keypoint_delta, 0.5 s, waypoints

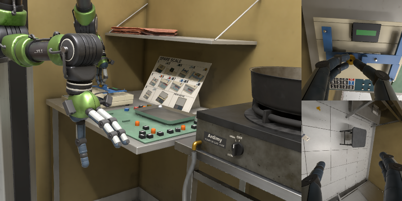R -99 275 691, 45 81 -38, 62 -59 -53, 126, tips 0 -75 146, 12 74 147, -12 74 147. L -267 312 1834, 0 100 1, 62 1 -79, 8, tips 0 12 144, 12 -13 146, -12 -14 146. Base. Camera 423, 1 21 98, 100 -5 0

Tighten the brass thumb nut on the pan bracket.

R501500500t500500500i500500500m500500500 L503495503518500512478501483t500506501i500496500m500497500 B500500500
